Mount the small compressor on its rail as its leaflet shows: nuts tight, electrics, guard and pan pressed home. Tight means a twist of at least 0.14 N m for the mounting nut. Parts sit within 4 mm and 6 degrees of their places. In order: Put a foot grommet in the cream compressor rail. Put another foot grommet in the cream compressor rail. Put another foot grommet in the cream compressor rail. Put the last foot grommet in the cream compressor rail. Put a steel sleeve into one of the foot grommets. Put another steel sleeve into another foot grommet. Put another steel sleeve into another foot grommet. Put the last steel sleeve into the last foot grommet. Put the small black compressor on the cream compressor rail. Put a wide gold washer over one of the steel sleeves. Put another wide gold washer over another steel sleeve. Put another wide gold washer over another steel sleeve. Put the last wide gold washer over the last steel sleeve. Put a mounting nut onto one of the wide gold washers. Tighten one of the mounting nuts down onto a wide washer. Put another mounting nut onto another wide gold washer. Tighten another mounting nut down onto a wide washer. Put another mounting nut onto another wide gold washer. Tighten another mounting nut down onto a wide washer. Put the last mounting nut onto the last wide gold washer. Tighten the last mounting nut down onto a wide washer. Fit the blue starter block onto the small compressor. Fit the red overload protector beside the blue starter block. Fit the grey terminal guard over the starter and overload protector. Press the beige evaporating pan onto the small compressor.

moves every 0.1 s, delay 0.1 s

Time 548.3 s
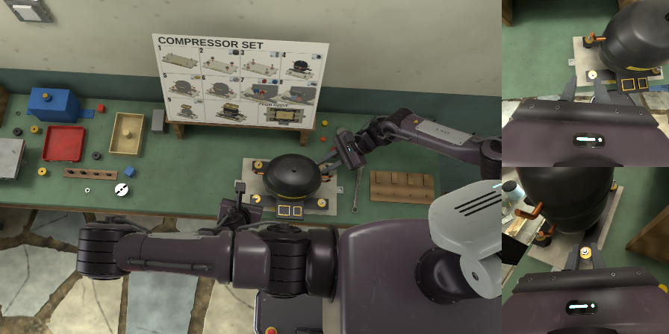C571 R553816359432566468457499590021e629717330 L496799329513582556597499478032e438684276

R501499498500484500500e461496503
R501498498501488499500e467501498
R501498498501493500500e480502496
R501499498500498500500
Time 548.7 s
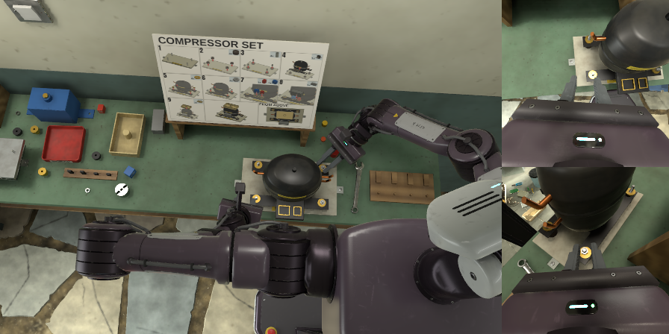C571 R553816359441567455439499579021e617715331 L496799329513582556597499478032e438684276

hold
R502499498500500500479
R502499498
R501499498
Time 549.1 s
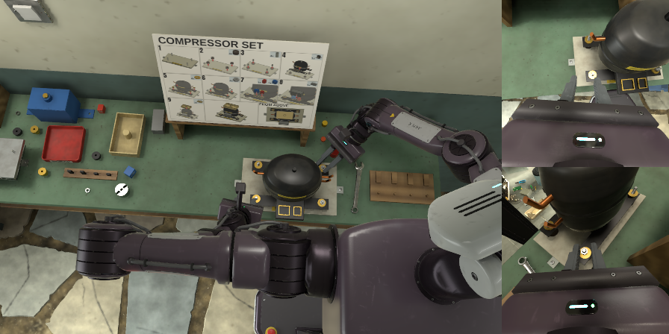C571 R553816359441567454438499578021e617715330 L496799329513582556597499478032e438684276

hold
hold
hold
R500499500500501500500
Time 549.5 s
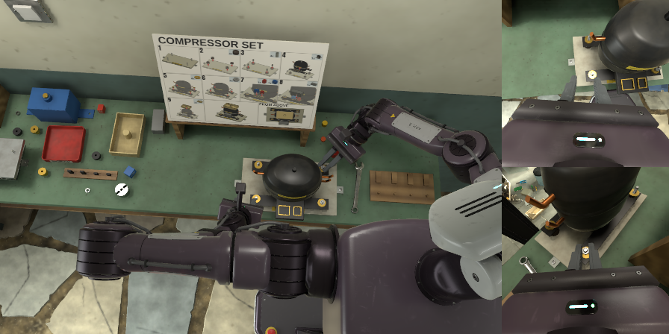C571 R554816359442567454438500578011e617715330 L496799329513582556597499478032e438684276

R500499500500506500500
R499499500501511501500
R499500500501515501500
R499500500500517500500
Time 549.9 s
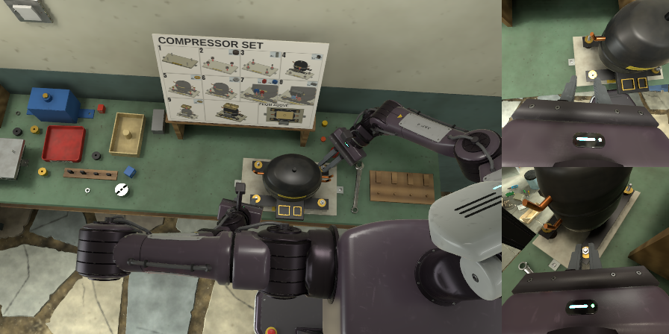C571 R554816359435567463450500587011e627715331 L496799329513582556597499478032e438684276

R499500500500518500500
R499499500501519501500
R499499500501519501500
R499499500500518500500
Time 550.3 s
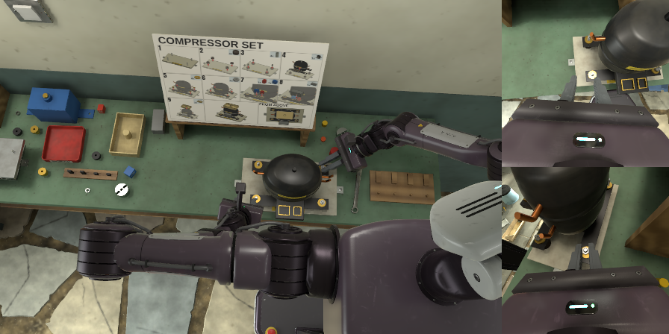C571 R554816359427567483477499597011e643719326 L496799329513582556597499478032e438684276

R499499501500518500500
R499499501500518501500
R499499501500518501500
R500499501500518501500
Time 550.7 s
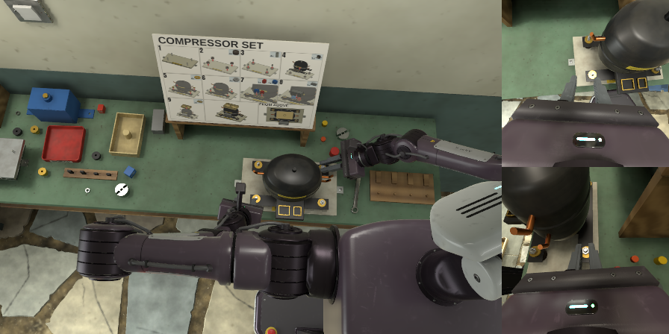C571 R553816359426567504505499600011e653723319 L496799329513582556597499478032e438684276

R500499501500519501500
R500499501500518501500
R500499501500515501500
R500499501500512501500
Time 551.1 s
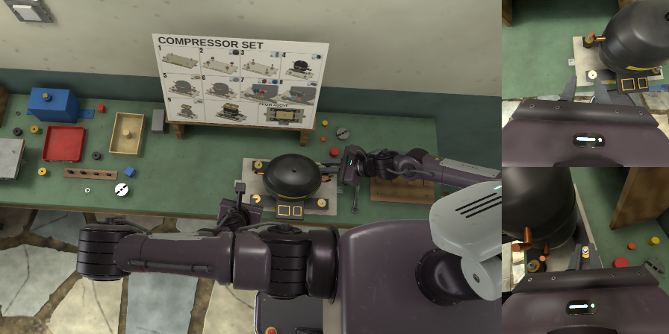C571 R554816360429567524531499595011e658728312 L496799329513582556597499478032e438684276

R500499501500507501500
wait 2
R500499500500500501514
R500499500500500500509
hold
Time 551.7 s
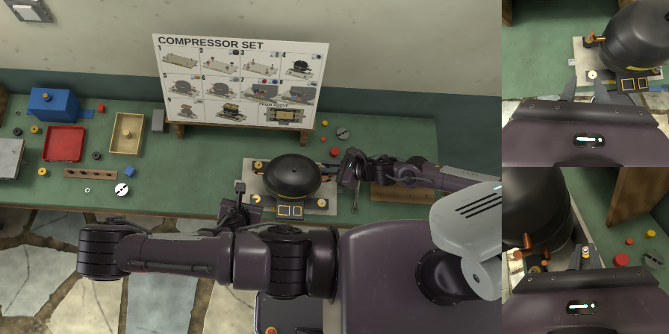C571 R554816360431566528538500593011e658729311 L496799329513582556597499478032e438684276

hold
hold
hold
R501499498500499501500
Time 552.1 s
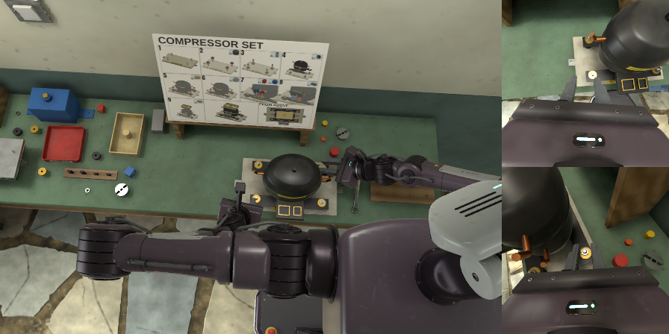C571 R553816360431567528538499593020e658729311 L496799329513582556597499478032e438684276

R501499498500494501500
R501500499500489500500
R501499499500486500500
R501499498500483500500
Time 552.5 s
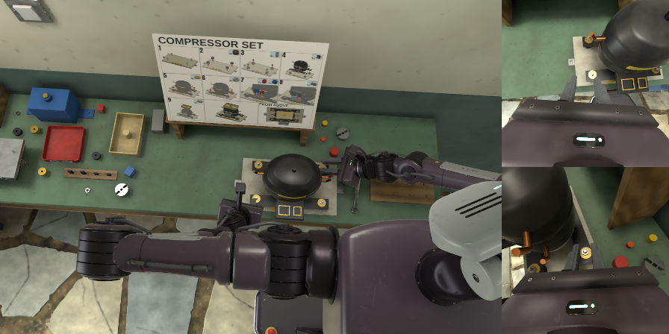C571 R553816360428566520527500596020e657726314 L496799329513582556597499478032e438684276

R500499498500481500500
R500499498500481500500
R501499498500482500500
R501500498500482499500
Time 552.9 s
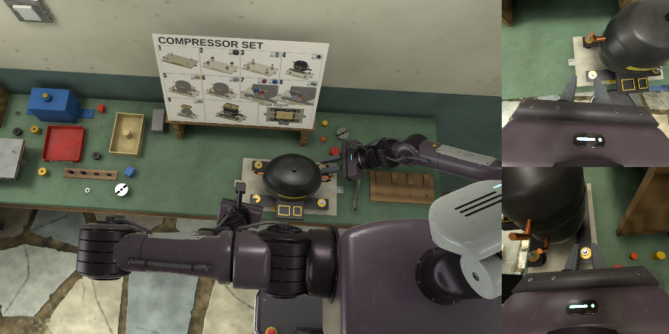C571 R553816360425566499499500600020e650722322 L496799329513582556597499478032e438684276

R501500498500481499500
R501499498500481500500
R501499498500482500500
R501499497500482500500
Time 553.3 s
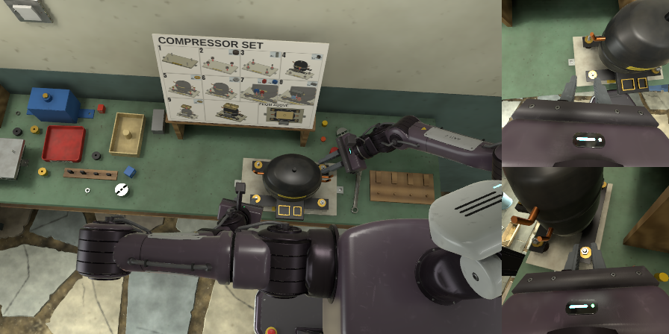C571 R553816359429566478470500595020e638717329 L496799329513582556597499478032e438684276

R501499497500482500500
R501499498501482500500
R501499498501484500500
R501499499500488500500
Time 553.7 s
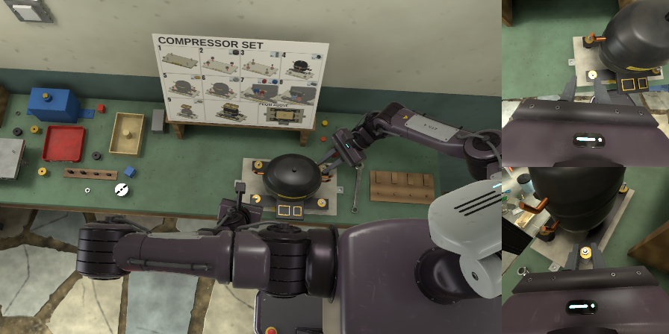C571 R553816359437567460445499584020e621715331 L496799329513582556597499478032e438684276

R501499498500493500500
hold
hold
R502499499500501499479
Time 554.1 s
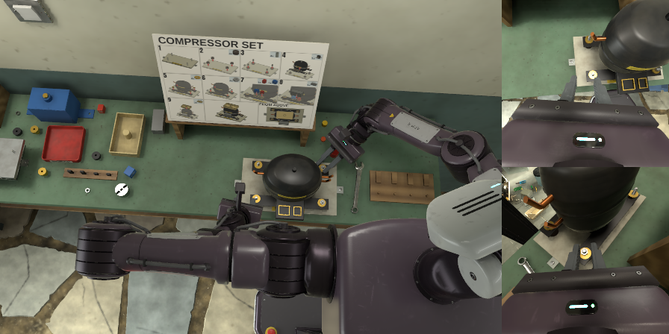C571 R553816359441566454438499578020e616716330 L496799329513582556597499478032e438684276

hold
R501499498500500500500
hold
hold
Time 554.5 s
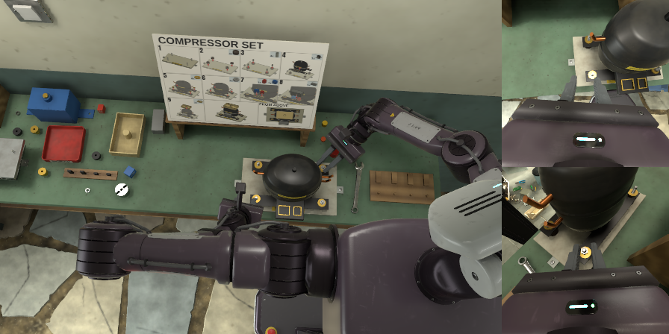C571 R553816359441567454438500579020e616716330 L496799329513582556597499478032e438684276

hold
R500499500501501500500
R500499500501505500500
R500499500500511501500
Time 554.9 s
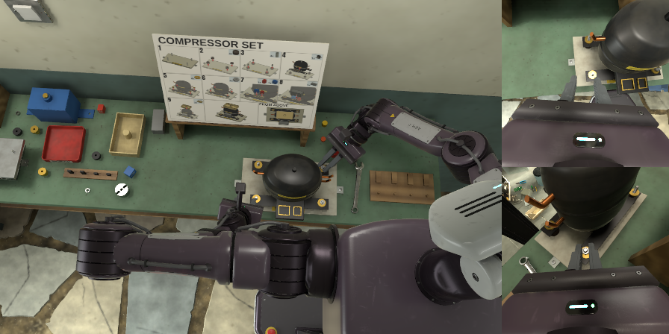C571 R554816359441567455439500579012e619715331 L496799329513582556597499478032e438684276

R500499500500515501500
R500499500501517501500
R499499500500518500500
R499498501500518500500
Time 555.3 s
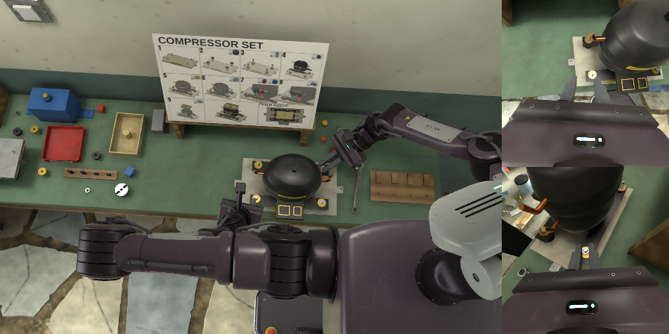C571 R554816359432567470460500591012e635717329 L496799329513582556597499478032e438684276

R499498501500519501500
R499498501500519501500
R500498501501518501500
R500498501500518501500
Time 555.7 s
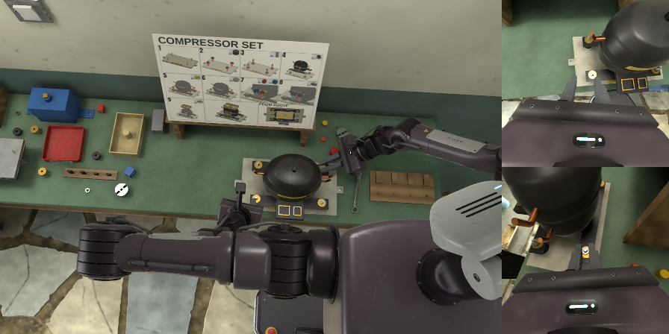C571 R553816359426567491488500599012e649721323 L496799329513582556597499478032e438684276

R500498501500518501500
R500498501500518501500
R500498501500518501500
R500498501500518501500
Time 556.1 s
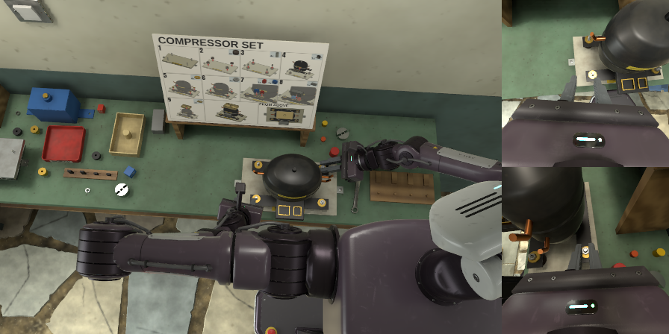C571 R553816360427567512516500599012e656726315 L496799329513582556597499478032e438684276

R500498501500515501500
R500498501500512501500
R500498501500507501500
hold
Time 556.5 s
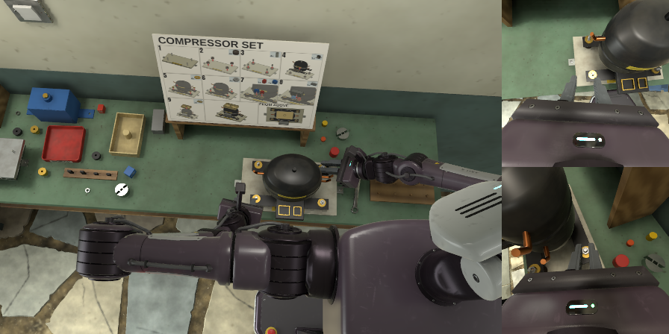C571 R554816360431567528537500593012e658729310 L496799329513582556597499478032e438684276

hold
R500498500501500501514
R500498500501500501509
hold
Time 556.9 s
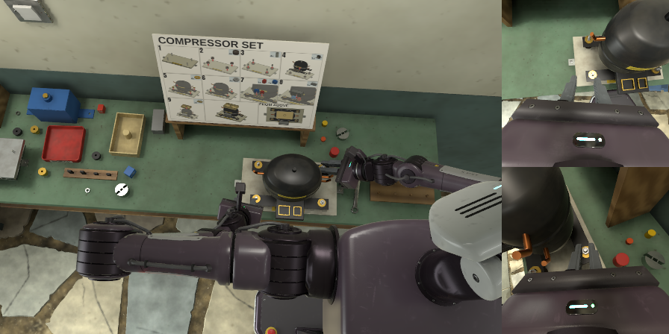C571 R554816360431567528538500593012e658729310 L496799329513582556597499478032e438684276

hold
hold
R501501497
R501501497500498500500
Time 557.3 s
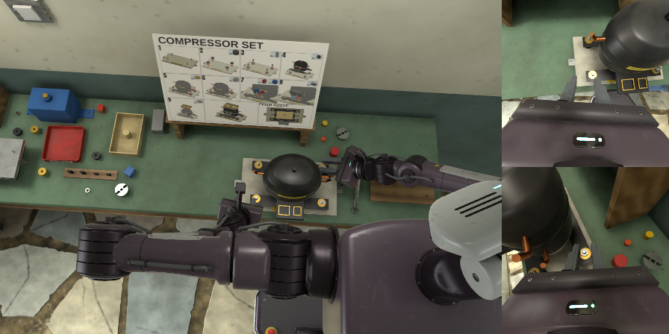C571 R553816361431566529538500593021e658729310 L496799329513582556597499478032e438684276

R501500497500494500500
R500499498500490500500
R500499499500485500500
R500499499500482500500
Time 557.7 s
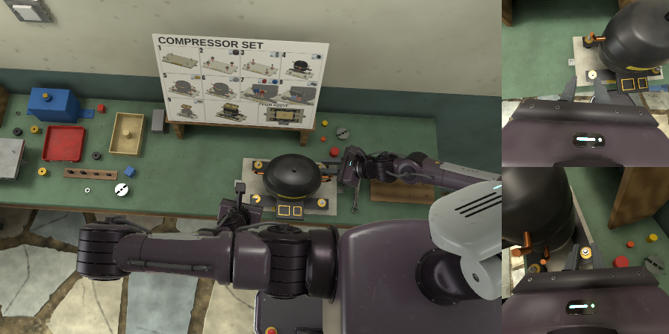C571 R553816360428566521527500596021e657727314 L496799329513582556597499478032e438684276

R501500498500482500500
R501500497500482500500
R501499497500481500500
R501499498500481500500
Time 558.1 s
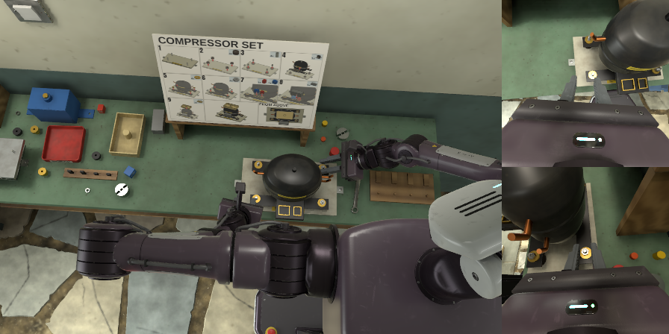C571 R553816360425566499499499600021e650722321 L496799329513582556597499478032e438684276

R501499498500482500500
R500499498500482500500
R501499498500481499500
R501499498500482499500
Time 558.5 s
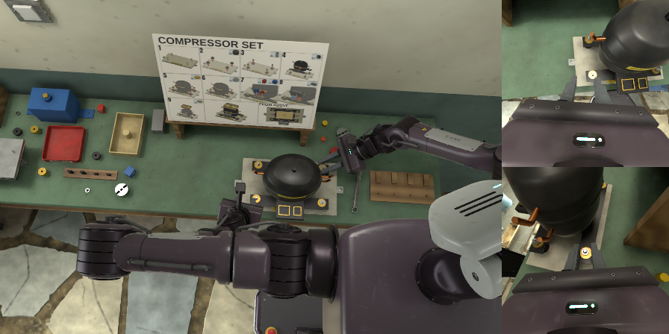C571 R553816359427566481474499597021e641719327 L496799329513582556597499478032e438684276

R501499498500482500500
R501500498501482500500
R501499498501484500500
R501498498500488500500
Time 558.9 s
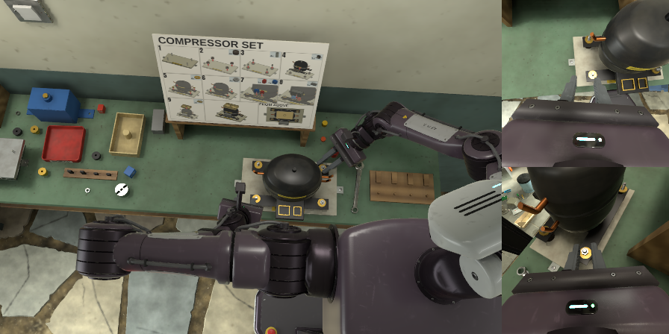C571 R553817359436567462448499585021e625716331 L496799329513582556597499478032e438684276

R501498499500493500500
hold
hold
R502499498500500500479
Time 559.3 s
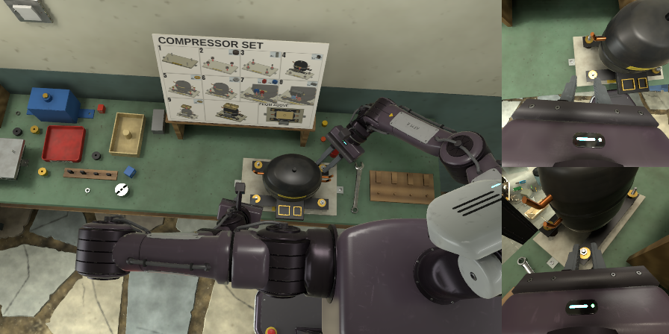C571 R553816359441567454438499578021e616716330 L496799329513582556597499478032e438684276

R501499498
hold
hold
hold
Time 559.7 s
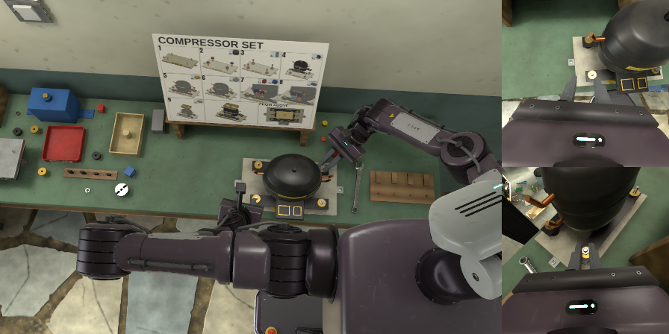C571 R554816359441567454438500578012e615716330 L496799329513582556597499478032e438684276

hold
R499499500501502500500
R499499500501506500500
R499499500501510501500
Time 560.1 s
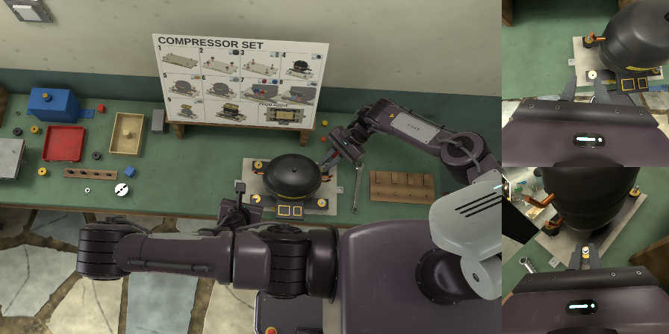C571 R554816359441567455439500580011e618716330 L496799329513582556597499478032e438684276

R499499500501515501500
R499499500500518500500
R498499500500518500500
R498499501501518501500
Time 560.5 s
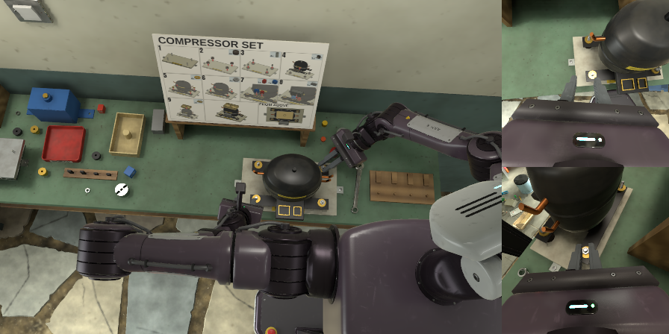C571 R554816359432567470460500591011e635717329 L496799329513582556597499478032e438684276

R498499501501518501500
R498499501500519501500
R499499501500519501500
R499499501500518501500
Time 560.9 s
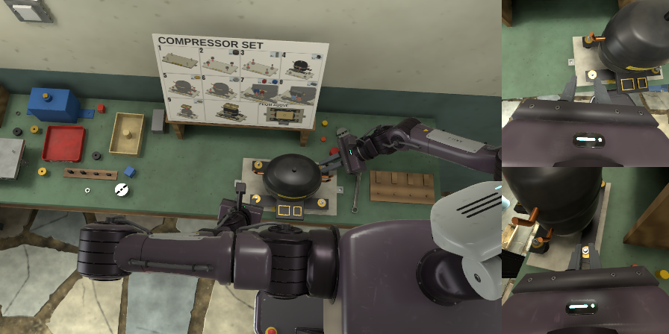C571 R553816359426567491487500599011e649722322 L496799329513582556597499478032e438684276

R499498502500518501500
R499498502500519501500
R499498502501519501500
R499498502501518501500
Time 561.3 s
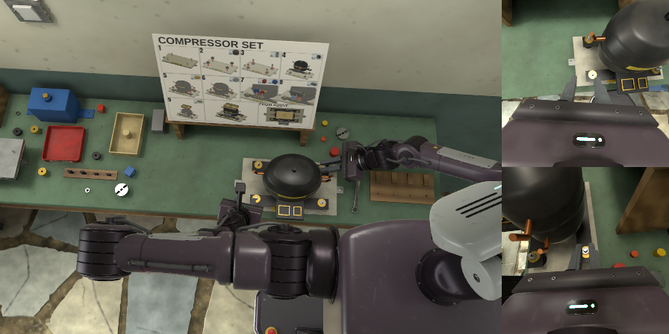C571 R553816360427567512516500599011e656727314 L496799329513582556597499478032e438684276

R499498502500515501500
R499498501500512501500
R499498501501507501500
hold
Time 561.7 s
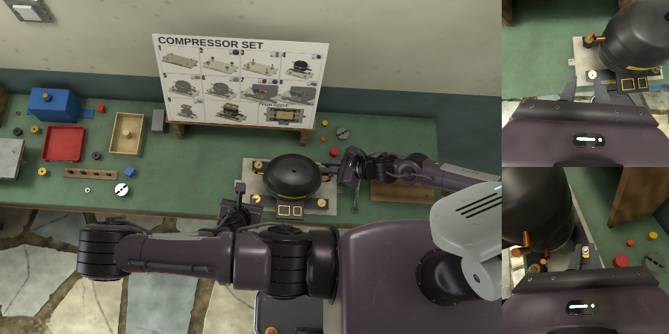C571 R554816360431567528537500593011e658730310 L496799329513582556597499478032e438684276

hold
R499498501500500501514
R499498501500500501509
hold
hold
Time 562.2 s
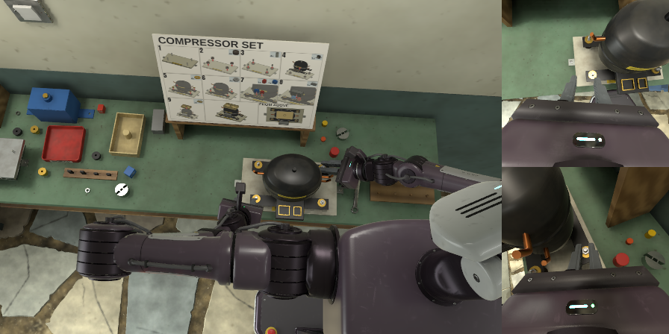C571 R553816360431566528538500593024e658730310 L496799329513582556597499478032e438684276

hold
hold
R502500498500499500500
R501500498500495500500
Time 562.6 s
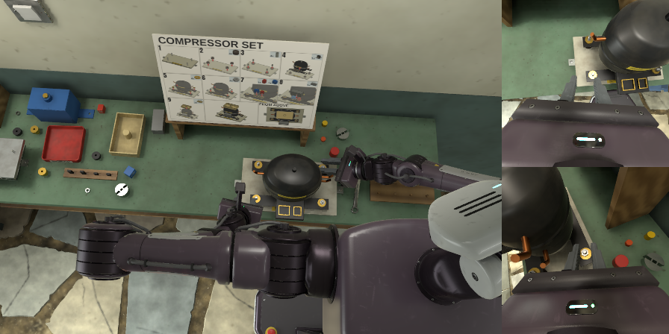C571 R553816360430566528537500593020e658730310 L496799329513582556597499478032e438684276

R500499499501490500500
R500499499501485500500
R500499498500482500500
R500499498500482500500
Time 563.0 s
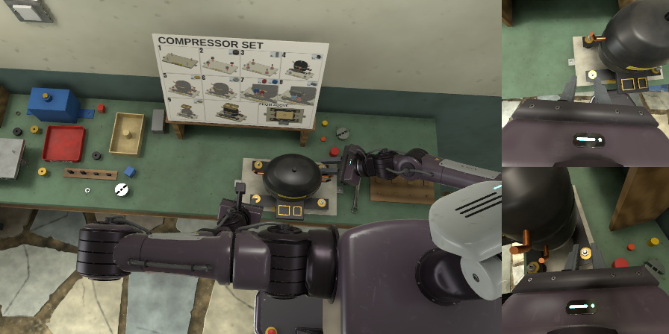C571 R553816360427566516520499598020e655726315 L496799329513582556597499478032e438684276

R501500498500482500500
R501500497500481500500
R501499497500481499500
R501499498500482499500
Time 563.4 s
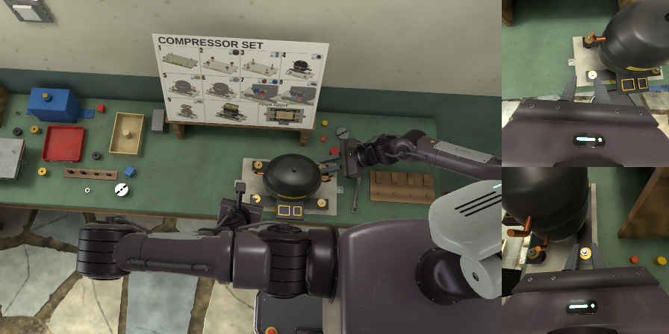C571 R553816360425566494491499600020e647722323 L496799329513582556597499478032e438684276

R501499498500482500500
R501499497500481500500
R501499497500481500500
R501499498500482500500
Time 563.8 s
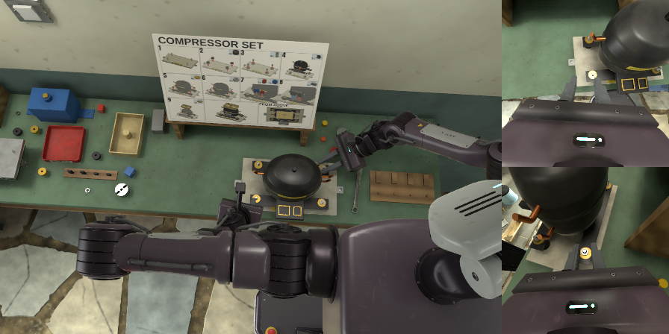C571 R553816359430566473463499593020e634717329 L496799329513582556597499478032e438684276

R502499498500483499500e458493507
R501499498500484499500e461496502
R501499499500487500500e466501497
R501499498500493500500e479503496
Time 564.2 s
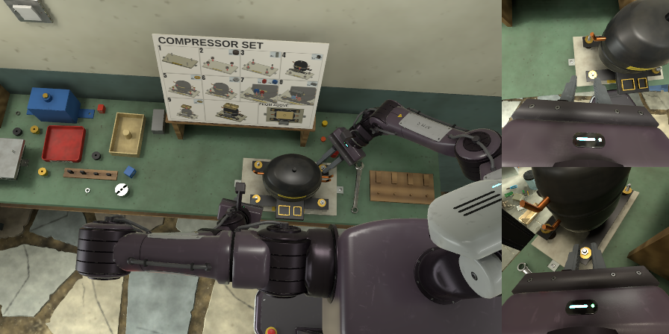C571 R553816359440567456441500581020e618715331 L496799329513582556597499478032e438684276

Re492502497
hold
R502499498500500500479
hold
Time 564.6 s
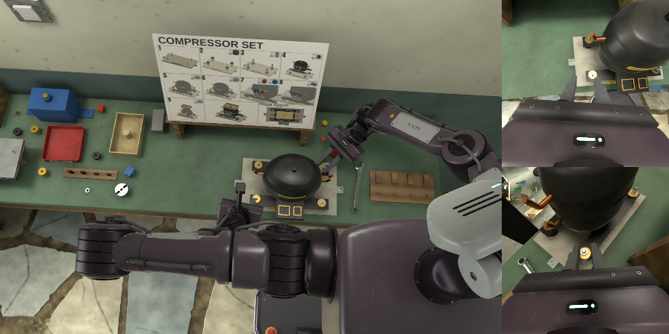C571 R553816359441567454438500578020e616715330 L496799329513582556597499478032e438684276

hold
hold
hold
hold
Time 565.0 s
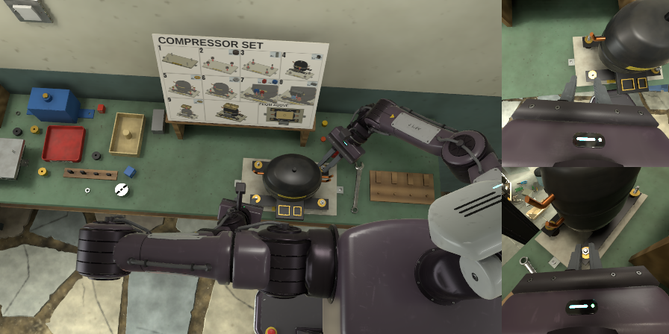C571 R554816358442567453438500578012e616715330 L496799329513582556597499478032e438684276

R499499500501502501500
R499499500501506501500
R499499500501510500500
R499499500501515500500
